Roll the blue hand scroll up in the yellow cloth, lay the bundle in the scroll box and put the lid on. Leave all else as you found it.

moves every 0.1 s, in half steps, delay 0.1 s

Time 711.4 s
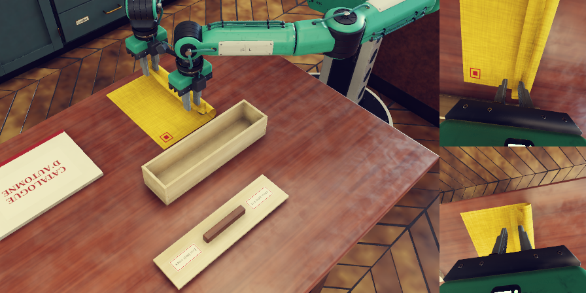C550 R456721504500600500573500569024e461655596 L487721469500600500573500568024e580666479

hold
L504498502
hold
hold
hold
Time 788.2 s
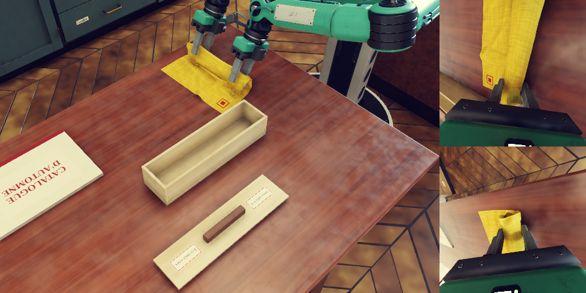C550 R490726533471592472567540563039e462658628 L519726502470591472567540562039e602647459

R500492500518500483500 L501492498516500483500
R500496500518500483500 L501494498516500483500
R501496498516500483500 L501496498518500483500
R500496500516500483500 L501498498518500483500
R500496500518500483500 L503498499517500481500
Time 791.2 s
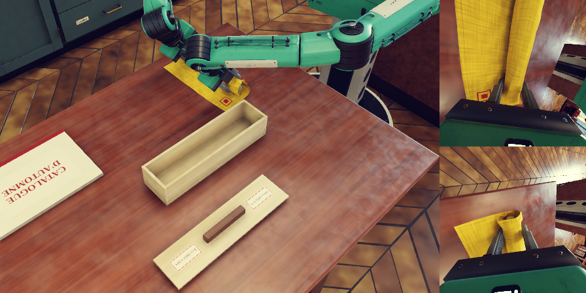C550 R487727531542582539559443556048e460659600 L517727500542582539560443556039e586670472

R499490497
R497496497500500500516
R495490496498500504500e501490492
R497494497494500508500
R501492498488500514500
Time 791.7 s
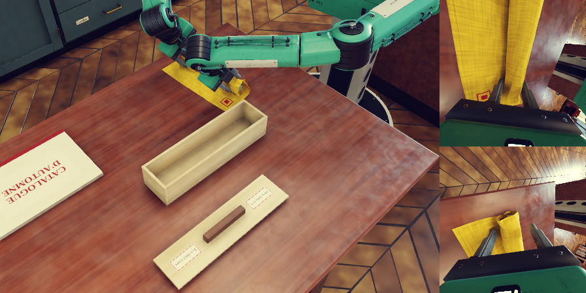C550 R486725530539584538561446557074e460657600 L516727499542582539560442556039e586670472

R504494502482500518500
R504496502478500521500
R504498502477500523500
R504498502477500525500
R503498503477500525500
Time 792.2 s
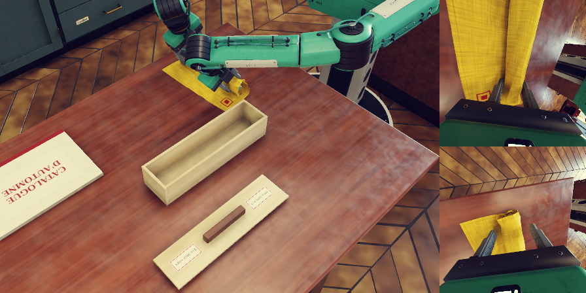C550 R486724530518597517570475566074e460655610 L517727500542582539560443556039e586670472

R503500503477500525500
R504500502477500525500
R504498502477500525500e503494529
R504498502477500525500
R506498502477500525500
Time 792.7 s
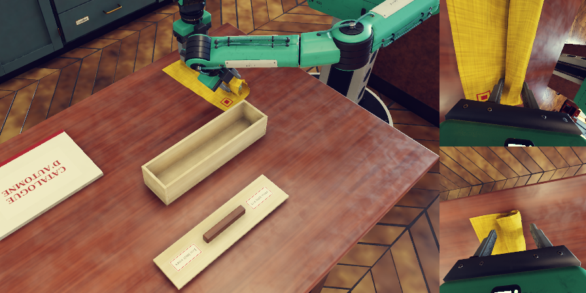C550 R487724530497600497573505569074e461654620 L517727500542582539560443556039e586670472

R504498502477500525500
R504498502477500525500
R503500503477500525500
R505500504477500525500
R506498502477500525500
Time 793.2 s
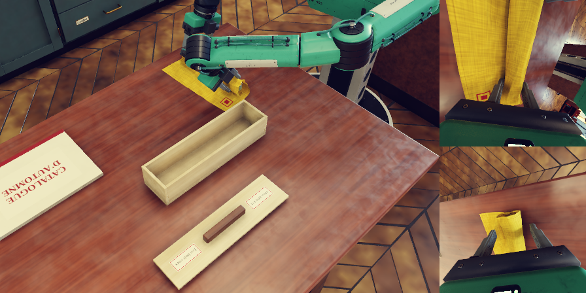C550 R487725531473593475568537564074e462657627 L517727500542582539560443556039e586670472

R504496502479500524500
R504498502483500521500
R504498502486500514500
R504498502490500509497
R503502499
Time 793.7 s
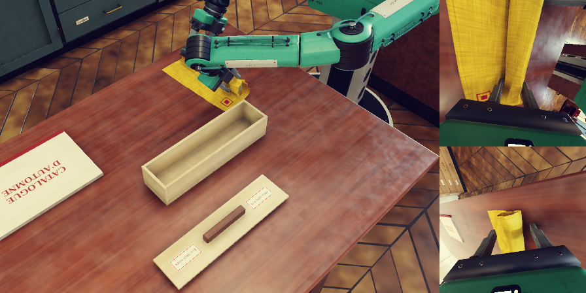C550 R488725531458582461560557556071e462660630 L517727500542582539560443556039e586670472

R499506497499500502497
R497506497
R499506497500500500497
R497508497e499496493 Le496504505
R498508495500500500497
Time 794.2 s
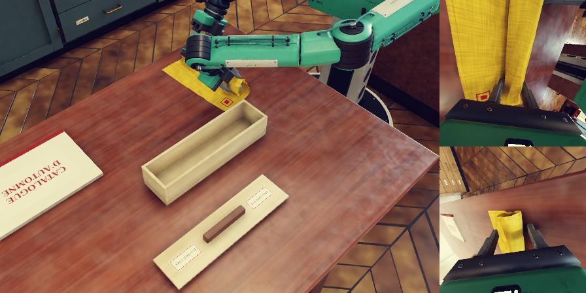C550 R487726531458582461560557556065e462660629 L517727500542582539560443556039e586670472

R496510494
R496510494499500502497
hold
R496508494497500501497
hold
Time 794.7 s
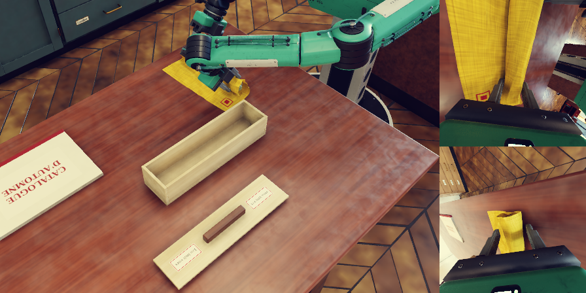C550 R487726531459583462560556557055e462660628 L517727500542582539560443556039e586670473

R495506496497500503497
hold
R497506497497500503497
hold
R499504497499500502497
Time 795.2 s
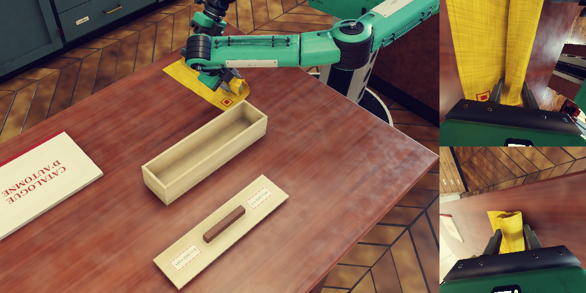C550 R487727530459582461560557557049e462660628 L517727500542582539560443556039e586670473

hold
R499502497497500501497
hold
R501500498499500502497
hold
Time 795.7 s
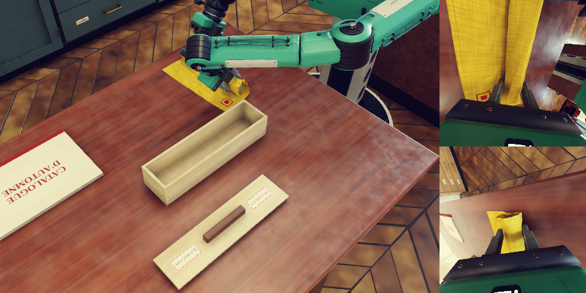C550 R487727530459582461560557557039e462660628 L517727500542582539560443556039e586670472

R501498498499500502497
hold
R503498499500500500497
hold
hold
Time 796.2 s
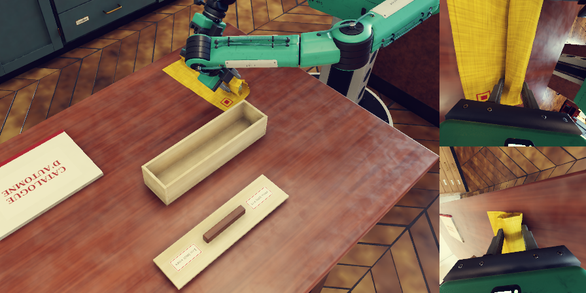C550 R486727530458582461560557557039e462660628 L517727499542582539559443556039e586670472

L500496500499500502509
L501492498499500502521
L501490498
L500494496500500500517
L497488497498500504500
L496492494494500508500
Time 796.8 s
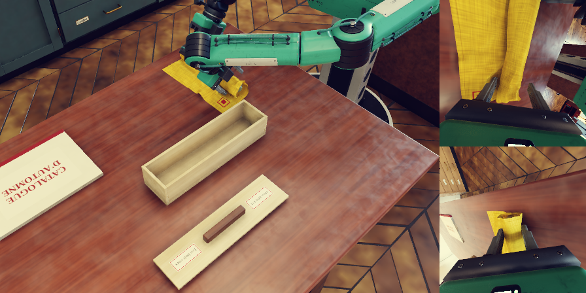C550 R486727530459582461560557557039e462660628 L516724499541583538560444557077e586668472

L499492497488500513500
L504496502482500518500
L506498502480500522500e526470469
L506498502479500524500
L504498502477500525500
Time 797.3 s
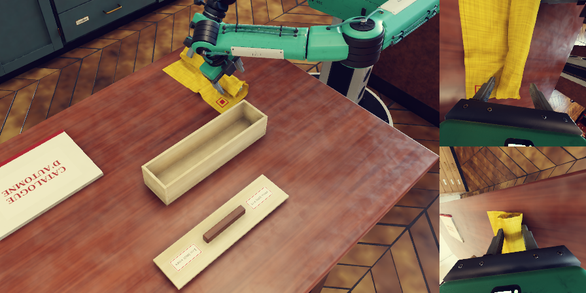C550 R486727530459582461560557557039e462661628 L516724499525594524568466564077e592661465

L504498502477500525500
L504498502477500525500
L506498502477500525500
L506498502479500526500e519470486
L504498502479500526500e515468491
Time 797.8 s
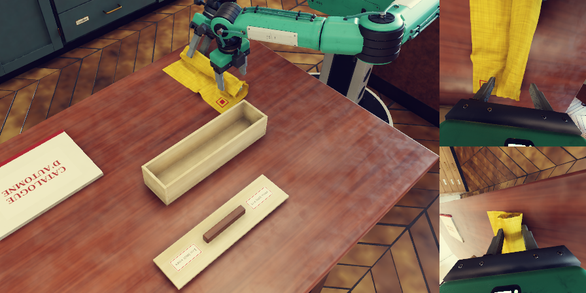C550 R486727530459582461560557557039e462660628 L516724499501600501573498568077e599653460

L504498502477500525500
R502500501499500502497 L504500502475500524500
L504498502477500525500
L504498502477500525500
L504500502477500525500
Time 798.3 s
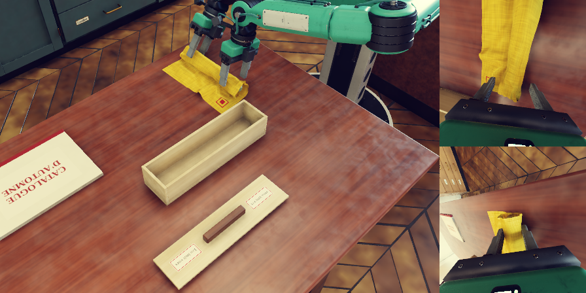C550 R486727530458582461559557557039e462660628 L516724499480596481570528566077e602646459

L503498503477500523500
L506498502480500522500e494482508
L505498504483500521500e494486508
L504498502487500516500e494494508
L502500501490500509497
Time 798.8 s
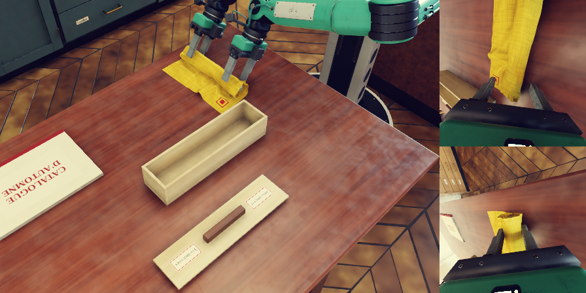C550 R486727530458582461559557557039e462661628 L517724500460584463561554558077e601642461

L501504498
L499508497
L498508495500500500497
L498508495
L498508495499500502497
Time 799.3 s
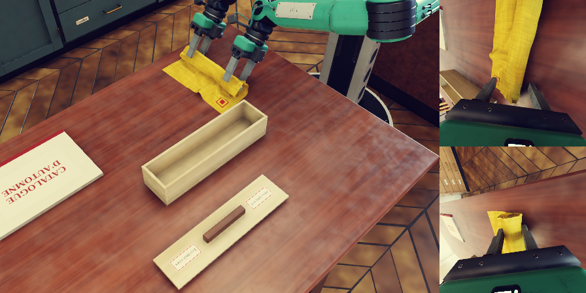C550 R486727530458582461559558556039e462661628 L517725500459582461560557556071e600642461

L496510494
L494512493499500502497
L494514493
L494512493499500502497
hold
